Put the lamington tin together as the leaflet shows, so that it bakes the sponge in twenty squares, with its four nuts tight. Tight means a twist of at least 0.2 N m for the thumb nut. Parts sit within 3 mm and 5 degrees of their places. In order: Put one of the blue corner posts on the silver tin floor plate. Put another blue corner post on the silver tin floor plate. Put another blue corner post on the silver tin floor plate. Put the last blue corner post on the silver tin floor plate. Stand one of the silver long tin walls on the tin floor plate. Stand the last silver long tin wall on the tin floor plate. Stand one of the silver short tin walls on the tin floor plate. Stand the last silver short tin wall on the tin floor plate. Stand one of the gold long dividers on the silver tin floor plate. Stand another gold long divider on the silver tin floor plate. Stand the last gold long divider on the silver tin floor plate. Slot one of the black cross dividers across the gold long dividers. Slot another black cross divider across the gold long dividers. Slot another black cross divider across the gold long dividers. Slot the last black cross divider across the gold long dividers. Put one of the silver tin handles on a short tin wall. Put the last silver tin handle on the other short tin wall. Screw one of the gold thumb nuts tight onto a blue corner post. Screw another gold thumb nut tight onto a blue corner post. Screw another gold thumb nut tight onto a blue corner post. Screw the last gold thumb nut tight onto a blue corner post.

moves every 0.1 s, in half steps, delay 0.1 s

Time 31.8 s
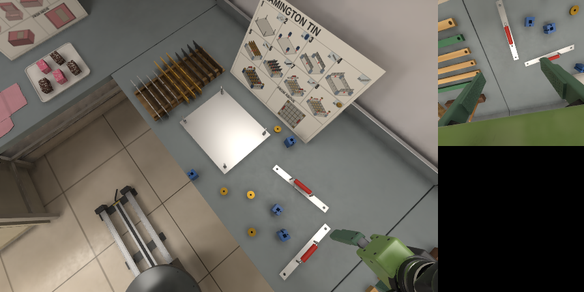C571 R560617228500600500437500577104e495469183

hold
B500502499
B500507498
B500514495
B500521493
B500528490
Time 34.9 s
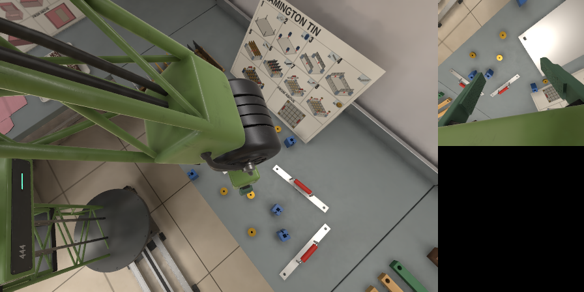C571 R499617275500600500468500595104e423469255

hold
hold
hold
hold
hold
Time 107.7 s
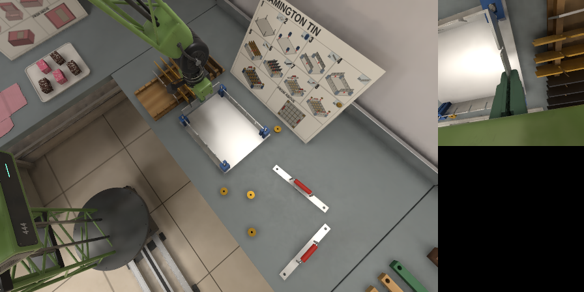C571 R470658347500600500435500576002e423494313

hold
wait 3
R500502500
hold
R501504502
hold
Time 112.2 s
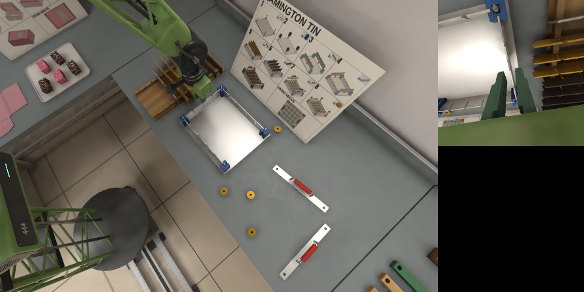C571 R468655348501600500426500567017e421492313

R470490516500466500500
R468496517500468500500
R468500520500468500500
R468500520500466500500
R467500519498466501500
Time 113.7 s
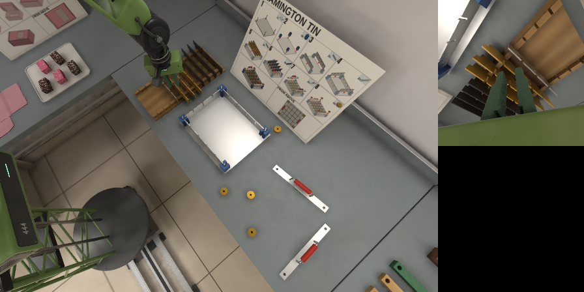C571 R442654363500600501402500481017e405488325

R467500519500468500500
R467500519500466500500
R468502517500466500500
R470508519500468500500
R473516517500468500500
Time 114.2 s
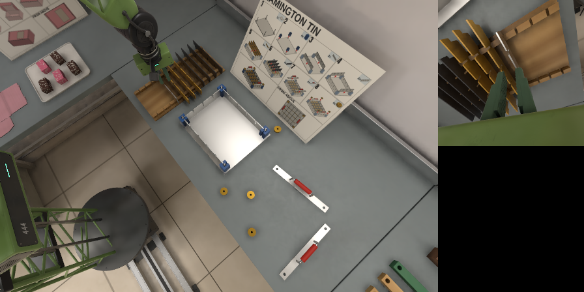C571 R435654367500600501411500454017e401487329

R479524511498468501500
R487532506500478500500
R497536502500488500500
R502538499
R502536499
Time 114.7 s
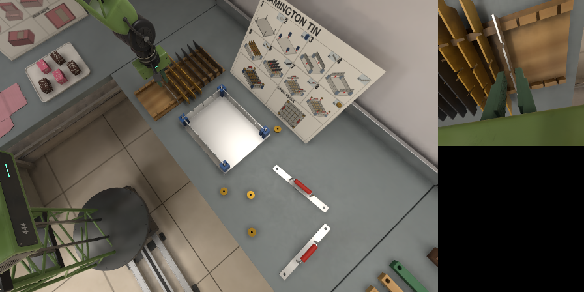C571 R431663369500600500422500437017e401493335

R500532500
R500526500
R500518500
R500510500
R500506500
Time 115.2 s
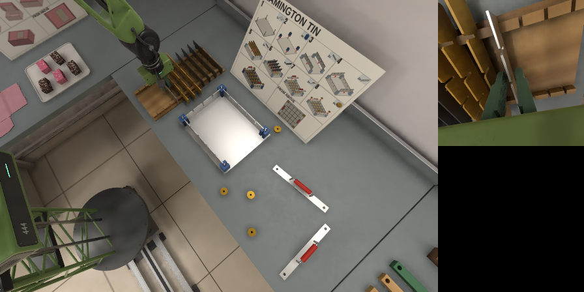C571 R431669369500600500422500437017e404498338

hold
R500500500
hold
R500500500500500500483
hold
hold
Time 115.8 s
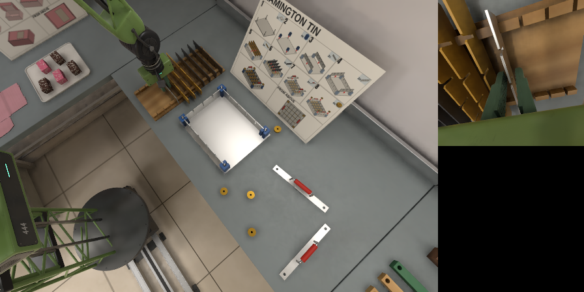C571 R431669369500600500422500437015e404498338

hold
hold
hold
hold
hold
R500492500
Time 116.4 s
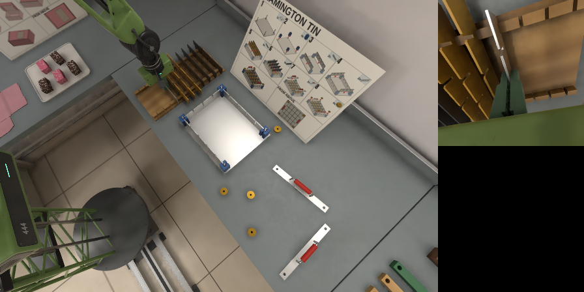C571 R431670369500600500422500437002e404498338

R500484500
R500472500
R500460500
R500446500
R500438500
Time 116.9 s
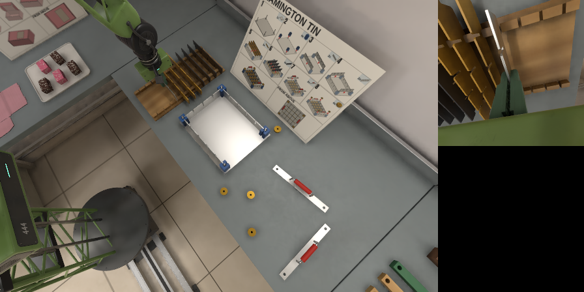C571 R431662369500600500422500437002e402494336

R500436500
R505438497
R520454483
R536472468501506502500
R548490460501518502500
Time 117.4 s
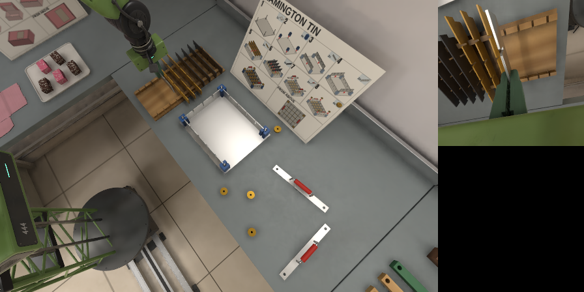C571 R435647366500600500421500439002e398482325

R549498457500528500500
R549500457499532498500
R548500456499532498500
R548498456500532500500
R549500457500534500500
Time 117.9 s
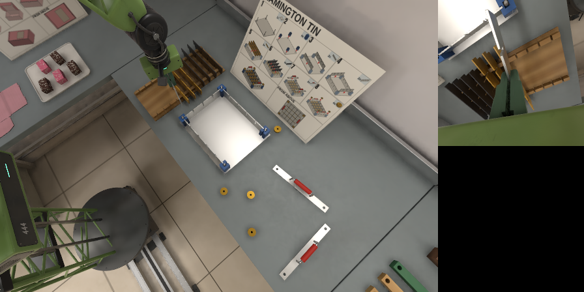C571 R448647354500600501407500463002e406482317

R549500457500534500500
R549500457500532500500
R551498456500532500500
R551498456499534498500
R549500457499534498500
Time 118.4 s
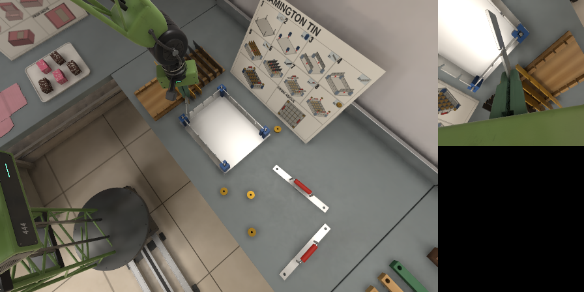C571 R460647344500600501400500490002e413483310

R549500457500534500500
R552500458500532500500
R552500458500532500500
R549500457500534500500
R549498457500534500500
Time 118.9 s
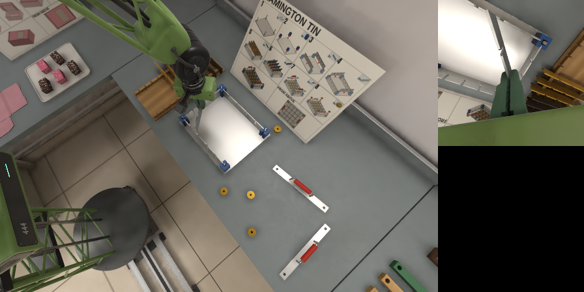C571 R475647331500600501403500525002e422485300

R551498456499534498500
R551500456499532498500
R551500456500532500500
R549500457500534500500
R549500457500534500500
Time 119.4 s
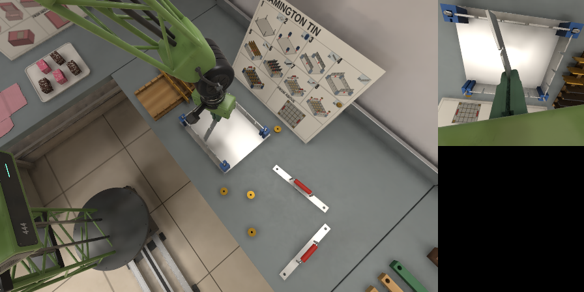C571 R488647320500600500415500553002e430488291

R549500457500532500500
R551500456500532500500
R551500456499532498500
R549500457499524498500
R547504459500514500500
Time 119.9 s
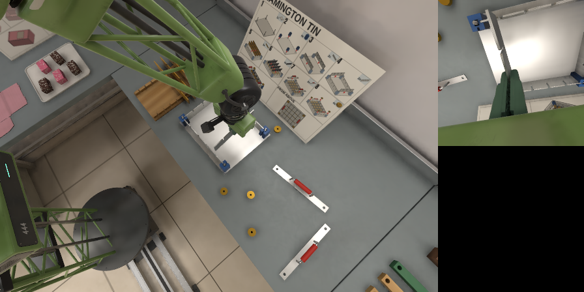C571 R502647308500600500433500575002e436491283

R541518464
R532534473
R518540484
R506540494
R501530502
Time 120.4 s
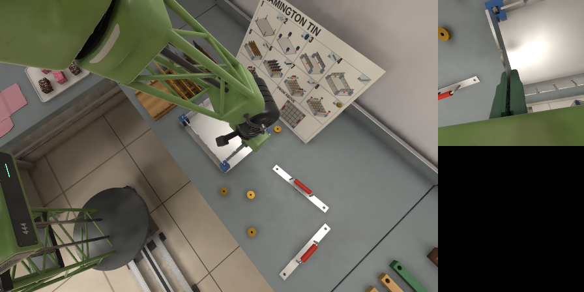C571 R509655302500600500435500576002e444498279

R498522501
R500510500
hold
hold
hold
hold
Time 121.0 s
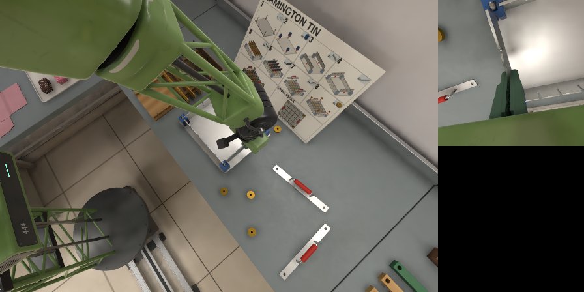C571 R509658302500600500435500576002e445500280

R497502499
hold
R498502501
R500502500
hold
hold
